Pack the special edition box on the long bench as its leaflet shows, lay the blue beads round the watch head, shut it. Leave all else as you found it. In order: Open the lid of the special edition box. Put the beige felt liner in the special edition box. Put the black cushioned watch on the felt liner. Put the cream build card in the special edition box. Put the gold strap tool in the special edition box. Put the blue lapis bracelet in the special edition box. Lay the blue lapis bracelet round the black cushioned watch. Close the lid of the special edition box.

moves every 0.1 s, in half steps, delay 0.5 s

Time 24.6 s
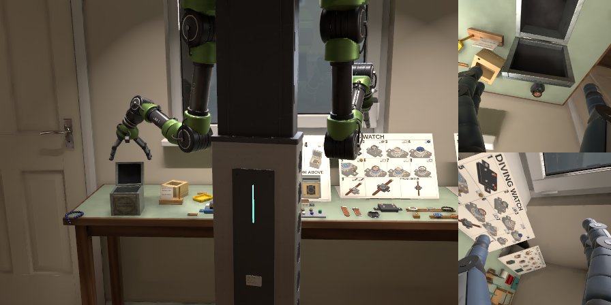C513 R642569731542536583517407532126t500425646i512574647m488574647e590586630 L395619739501597524400502494126t500580643i512422644m488421644e469585664

L589576590491448493500
L571572604494452494500
L557558607495454491500
L539540599497456491500
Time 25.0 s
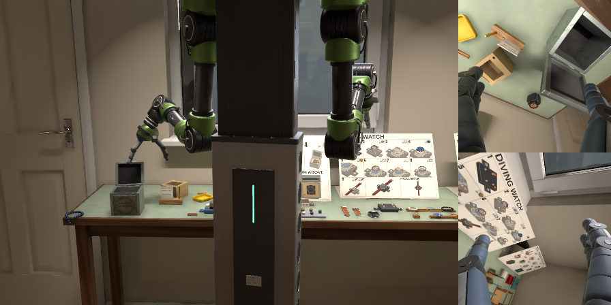C513 R642569731542536583517407532126t500425646i512574647m488574647e590586630 L417622738495599514411502454126t500580643i512422644m488421644e474586663

L527526584499460490500
L515514560499468492500
L508506542498478494500
L504500522499488496500
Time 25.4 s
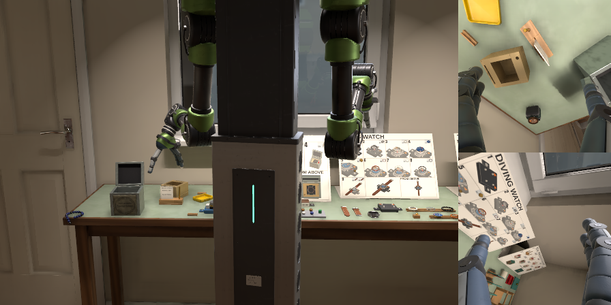C513 R642569732542536583517407532126t500425646i512574647m488574647e590586630 L431634753495600507430501429126t500580643i512422644m488421644e472583676

hold
hold
hold
hold
